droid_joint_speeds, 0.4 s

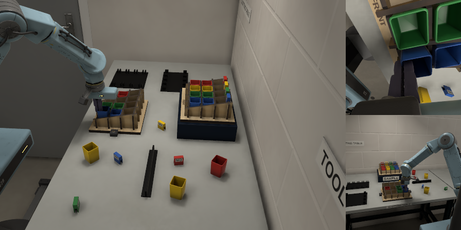R joints -1 33 39 112 -44 52 -46, 465 227 78, 2 -1 -100, 100 -2 2, 2. Torso joints 489. Base. Camera 782 -785 731, -2 83 -55, 100 4 2

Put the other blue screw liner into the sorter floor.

[-0.03, 0.05, -0.04, 0.02, -0.03, -0.07, 0.06, 1.00, 0.000, 0.000, 0.000, 0.000]
